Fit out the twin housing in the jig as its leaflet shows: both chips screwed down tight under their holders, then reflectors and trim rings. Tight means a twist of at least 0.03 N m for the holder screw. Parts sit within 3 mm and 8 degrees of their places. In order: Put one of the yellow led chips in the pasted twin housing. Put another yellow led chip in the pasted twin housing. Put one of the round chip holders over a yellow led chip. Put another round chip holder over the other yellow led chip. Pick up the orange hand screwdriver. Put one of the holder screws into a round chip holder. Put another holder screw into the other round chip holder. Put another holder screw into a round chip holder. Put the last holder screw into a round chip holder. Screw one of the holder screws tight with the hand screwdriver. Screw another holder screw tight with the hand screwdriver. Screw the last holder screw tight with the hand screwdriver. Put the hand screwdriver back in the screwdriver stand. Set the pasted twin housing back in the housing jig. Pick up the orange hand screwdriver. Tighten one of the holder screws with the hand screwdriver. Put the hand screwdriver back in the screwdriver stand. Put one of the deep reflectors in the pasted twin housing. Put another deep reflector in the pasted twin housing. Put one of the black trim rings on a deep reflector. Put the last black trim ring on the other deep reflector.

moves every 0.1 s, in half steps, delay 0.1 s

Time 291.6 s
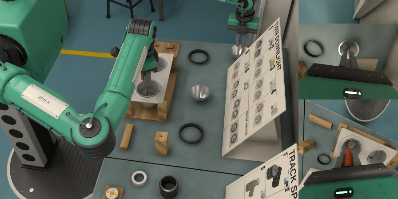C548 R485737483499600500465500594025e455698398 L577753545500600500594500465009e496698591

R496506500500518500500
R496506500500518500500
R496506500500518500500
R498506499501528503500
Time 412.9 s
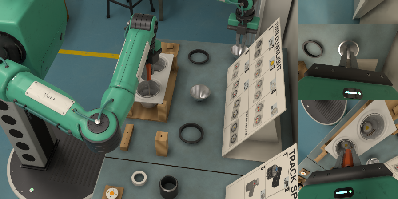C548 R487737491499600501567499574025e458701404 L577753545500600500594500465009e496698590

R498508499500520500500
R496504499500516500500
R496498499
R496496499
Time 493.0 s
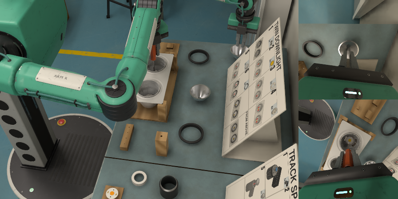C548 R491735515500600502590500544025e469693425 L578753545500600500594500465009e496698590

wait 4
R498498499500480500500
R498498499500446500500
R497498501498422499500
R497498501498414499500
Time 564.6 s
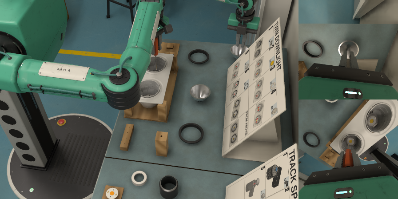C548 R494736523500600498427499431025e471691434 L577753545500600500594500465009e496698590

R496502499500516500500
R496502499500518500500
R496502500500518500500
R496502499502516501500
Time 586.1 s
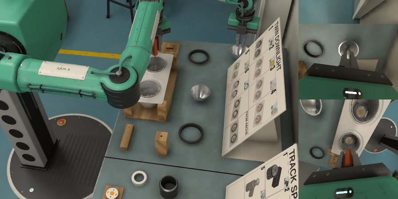C548 R493737523500600498407499464025e471690434 L577753545500600500594500465009e496698590

hold
R498504499
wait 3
R499502497
hold
hold
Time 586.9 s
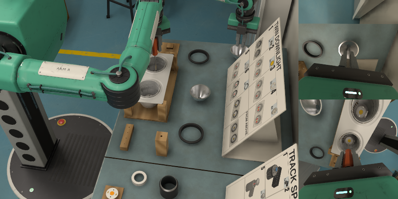C548 R493737523500600498407499464025e471690434 L577753545500600500594500465009e496698590

R496496499
R496494499
R498492499
R498492499
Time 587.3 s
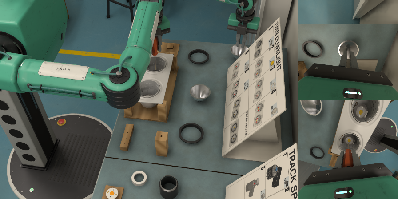C548 R493736522500600498407500464025e471690434 L578753545500600500594500465009e496698590

hold
hold
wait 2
R498496499500516500500
R496496499500544500500
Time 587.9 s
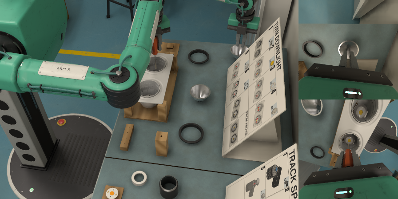C548 R493736523500600498407500464025e471690434 L578753545500600500594500465009e496698590

R496498499500562500500
R496498499500570500500
R498498499500556500500
R498498499500528500500
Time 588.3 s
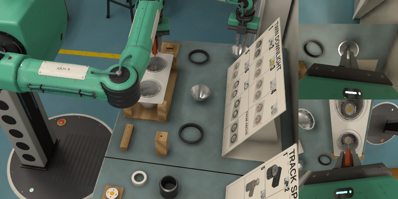C548 R493735523499600498400499503025e471690434 L578753545500600500594500465009e496698590

hold
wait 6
R499498497
hold
hold
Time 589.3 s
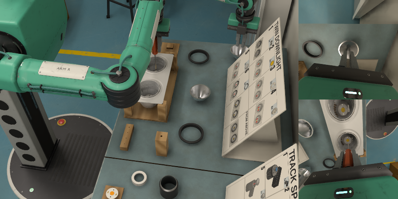C548 R493735522499600498401499516025e471690434 L578753545500600500594500465009e496698590

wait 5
R496500499
R496502499
R498504499
R498504499
R498504499
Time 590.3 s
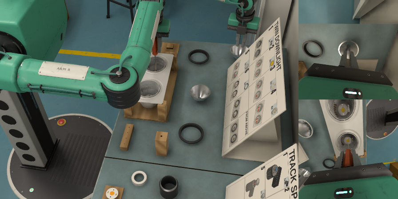C548 R493736522499600498401499516025e471690434 L577753545500600500594500465009e496698590

R497502497
R497504497
hold
R498504499
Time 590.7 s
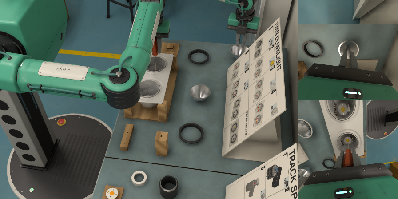C548 R493737522499600499401499516025e471690434 L577753545500600500594500465009e496698590

hold
hold
R498502499
hold
hold
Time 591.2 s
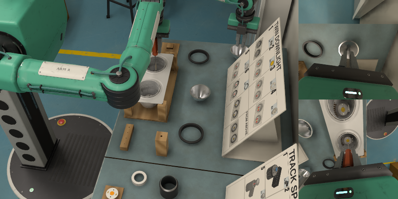C548 R493737523499600498401499516025e471690434 L577753545500600500594500465009e496698590

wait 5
R499500497
hold
R496498499
hold
hold
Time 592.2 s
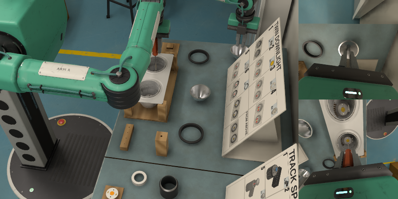C548 R493737522499600498401499516025e471690434 L578753545500600500594500465009e496698590

R496498499
hold
R496496499
hold
hold
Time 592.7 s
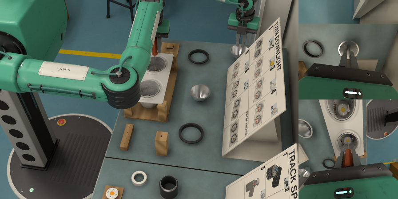C548 R493736522499600498401499516025e471690434 L578753545500600500594500465009e496698590

R498500499
R498502499
R496502499
R496504499
R496504499500504500500
R496504499500512500500
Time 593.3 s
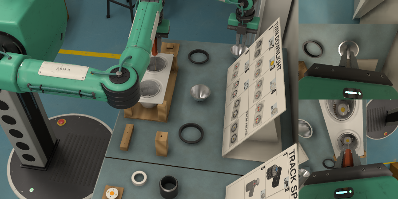C548 R493737523499600498401500516025e471690434 L577753545500600500594500465009e496698590

R498504499500518500500
R497504497502520501500
R497502497502520501500
R496502499500520500500
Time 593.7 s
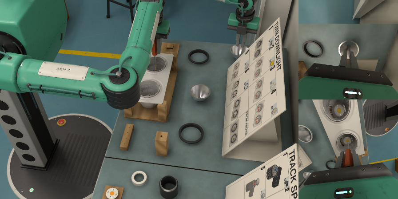C548 R493737522499600499404500528025e471690433 L577753545500600500594500465009e496698590

R498504499499518502500
R498504499499518502500
R496502499500520500500
R496502499500520500500
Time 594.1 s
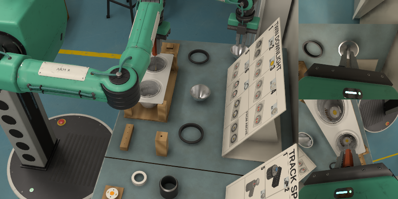C548 R493737522499600499409499541025e471691433 L577753545500600500594500465009e496698590

R496504499500518500500
R496504499500518500500
R496502499500516500500
hold
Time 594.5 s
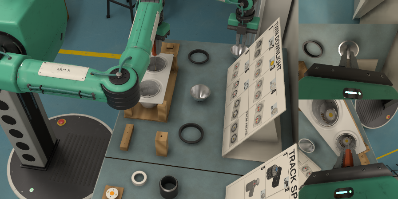C548 R493737522499600499415500553025e471691433 L577753545500600500594500465009e496698590

hold
R498500499
R498498499
hold
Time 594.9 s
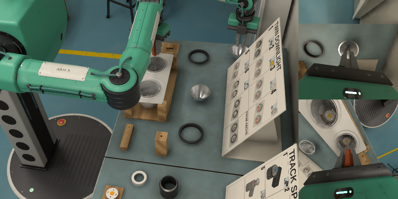C548 R493737522499600499416499555025e471691433 L577753545500600500594500465009e496698590

R496498499
R496498499500500500500
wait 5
R497500501
R497502501
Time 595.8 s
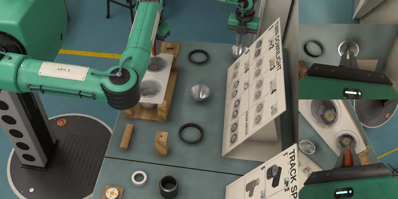C548 R493737522499600499416499555025e471691433 L578753545500600500594500465009e496698590

R497504501
R498504499502496501500
R499504497502488501500
R499504497502484501500
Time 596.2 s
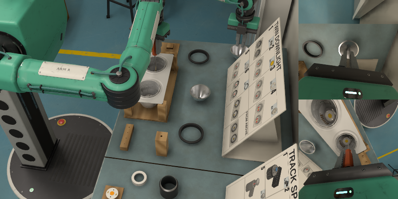C548 R493737523499600498416500554025e471690434 L577753545500600500594500465009e496698590

R498504499500482500500
R498502499500480500500
R498502499500480500500
R499504497502480501500
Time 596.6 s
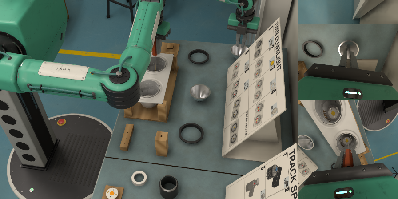C548 R493737523499600498409499542025e471690434 L577753545500600500594500465009e496698590

R499504497502480501500
R498502499500482500500
R498502499500482500500
R496502499501480498500
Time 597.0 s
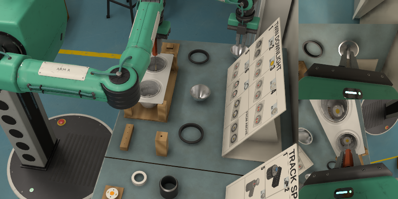C548 R493737522498600498404499530025e471690434 L577753545500600500594500465009e496698590

R497504497503480499500
R498502499500484500500
hold
R496502499500498500500
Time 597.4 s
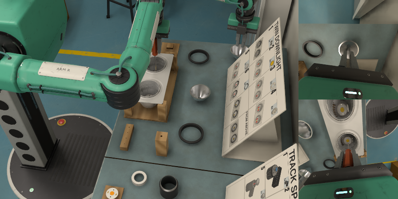C548 R493737522499600499401499517025e471690434 L577753545500600500594500465009e496698590

R497500497
R498498499
hold
R499498502
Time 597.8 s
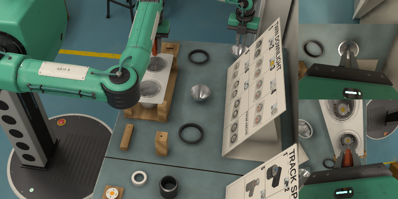C548 R493737522499600499401499516025e471690434 L577753545500600500594500465009e496698590

hold
R500496500
hold
hold
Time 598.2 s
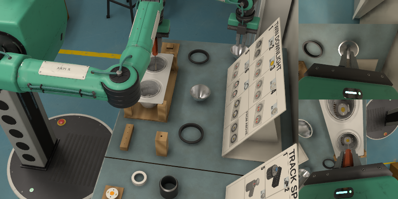C548 R493736523499600498401499516025e471690434 L577753545500600500594500465009e496698590

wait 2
R496500499
R496504499
hold
R499506497500504500500
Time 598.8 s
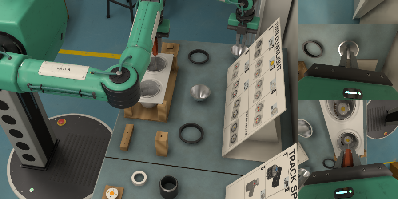C548 R493737523499600499401499516025e471690434 L577753545500600500594500465009e496698590

R496504499500512500500
R496504499500518500500
R496504499500518500500
R498504499499520502500
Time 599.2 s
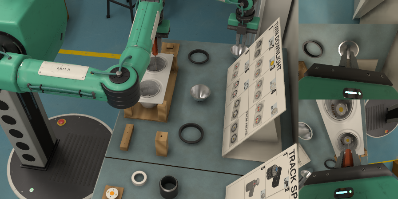C548 R493737523500600499403500523025e471690434 L577753545500600500594500465009e496698590

R498504499499520502500
R496502499500518500500
R496502499500518500500
R496504499500520500500
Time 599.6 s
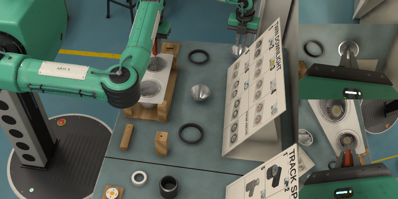C548 R493737523499600499407500536025e471690434 L577753545500600500594500465009e496698590

R496504499500520500500
R496502499500520500500
R499502497501520503500
R499502497501516503500
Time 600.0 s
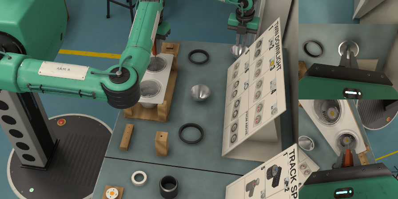C548 R493737523499600499413500549025e471690434 L577753545500600500594500465009e496698590

hold
hold
hold
R498498499
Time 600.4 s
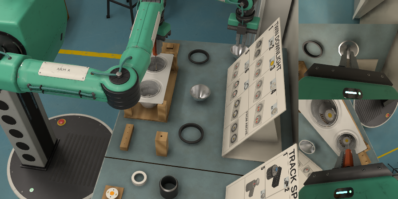C548 R494737523498600499416499555025e471691434 L577753545500600500594500465009e496698590

hold
hold
R497498497
hold
hold
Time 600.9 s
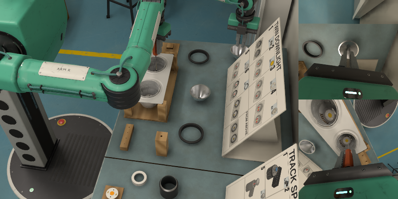C548 R494736523498600499416499555025e471691434 L578753545500600500594500465009e496698590

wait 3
R498500499
R498502499
R498504499
R498504499500496500500
R498504499500488500500
R496504499501482498500
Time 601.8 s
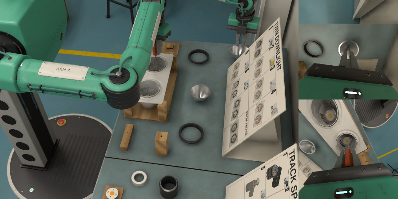C548 R494737522498600499416499554025e471690434 L577753545500600500594500465009e496698590

R496504499501480498500
R498504499500482500500
R498504499500482500500
R498502499500480500500
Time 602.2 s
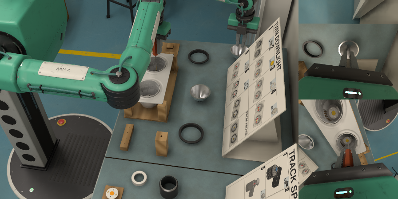C548 R493737522499600499410499543025e471690434 L577753545500600500594500465009e496698590

R498502499500480500500
R498504499500480500500
R499502497500480500500
R500502496502482501500
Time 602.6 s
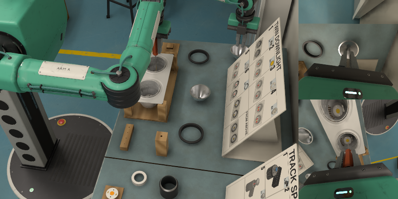C548 R494737523499600498404499529025e471690434 L577753545500600500594500465009e496698590

R499504497500482500500
R497502497501484498500
hold
hold
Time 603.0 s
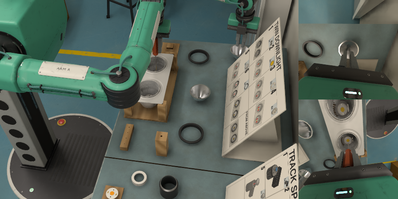C548 R494737523499600499401499517025e471690434 L577753545500600500594500465009e496698590

hold
R497498497
hold
R497498497
R497498497
R497496497
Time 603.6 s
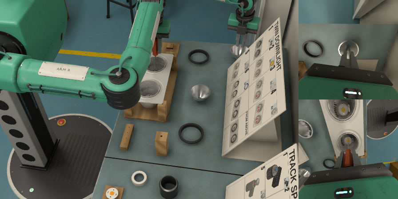C548 R493736522499600499401499516025e471690433 L578753545500600500594500465009e496698590

hold
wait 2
R498500499
R498502499
R498504499
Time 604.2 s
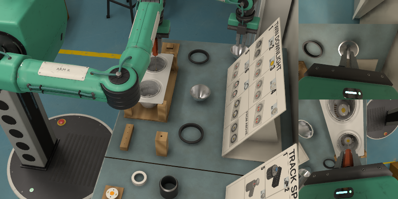C548 R493736522499600499401499516025e471690433 L578753545500600500594500465009e496698590

hold
R498504499500504500500
R498504499500512500500
R498504499500518500500
R498504499500518500500
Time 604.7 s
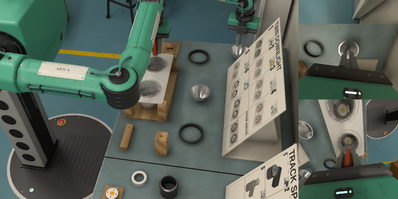C548 R493737522499600499402499520025e471690433 L577753545500600500594500465009e496698590

R498504499500518500500
R498502499500520500500
R498502499500520500500
R496502499501520498500
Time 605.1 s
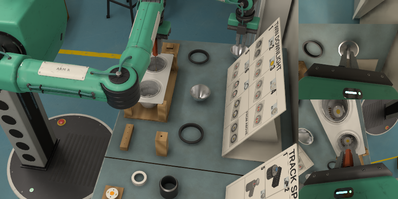C548 R493737522498600498406499533025e471690433 L577753545500600500594500465009e496698590

R496504499501520498500
R498504499500518500500
R498502499500518500500
R498502499500520500500
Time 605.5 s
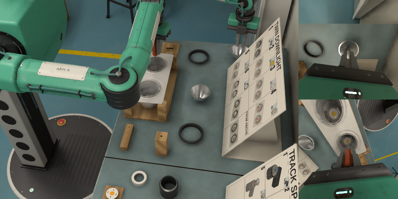C548 R493737522498600499411499546025e471690433 L577753545500600500594500465009e496698590

R498498499500494500500
hold
hold
hold
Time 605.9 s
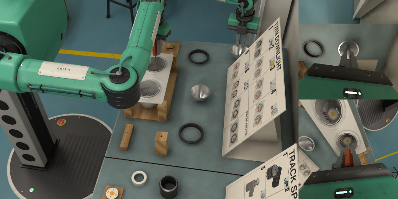C548 R493737522498600498411499546025e471690434 L578753545500600500594500465009e496698590

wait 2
R498496499
R498494499
R496492499
hold
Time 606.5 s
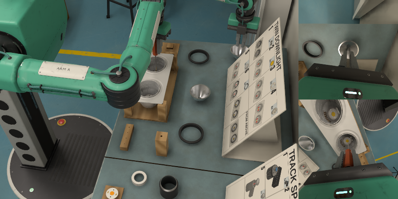C548 R493736522498600498411499546025e471690434 L578753545500600500594500465009e496698590

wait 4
R498496499
hold
hold
hold
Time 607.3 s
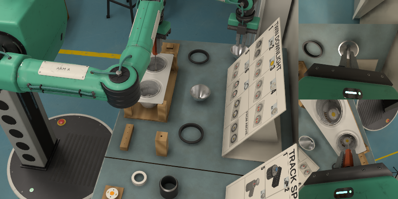C548 R493735522498600498411499546025e471689434 L578753545500600500594500465009e496698590

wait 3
R497498501
hold
R497500501
hold
hold
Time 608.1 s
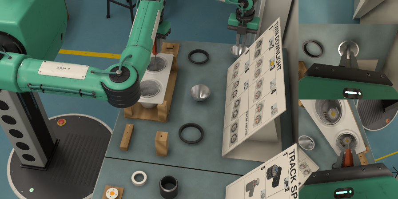C548 R493736523498600498411499546025e471689434 L578753545500600500594500465009e496698590

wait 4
R498500499
R498502499
R496504499
R497504497
R499504497
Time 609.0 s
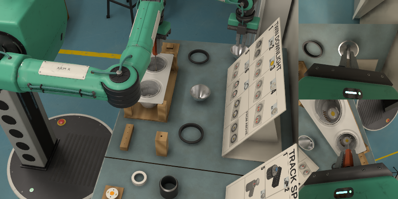C548 R493736523498600498411499546025e471690434 L578753545500600500594500465009e496698590

R498504499
R497504497501500498500
hold
hold
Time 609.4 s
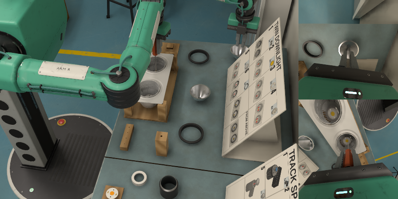C548 R493737523499600499411499546025e471690434 L577753545500600500594500465009e496698590

R498502499
hold
hold
R498504499
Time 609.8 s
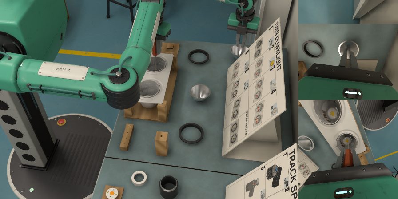C548 R493737522498600499411499546025e471690433 L577753545500600500594500465009e496698590

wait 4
R498502499
R498500499
hold
hold
R499498497500502500500
R499498497500506500500
R498498499500510500500
R496500499501512498500
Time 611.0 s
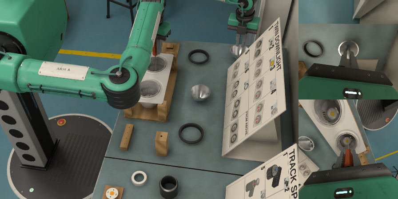C548 R493737522498600499412499548025e471690433 L578753545500600500594500465009e496698590

R496500499501512498500
R498498499500512500500
R498498499500512500500
R498500499500512500500
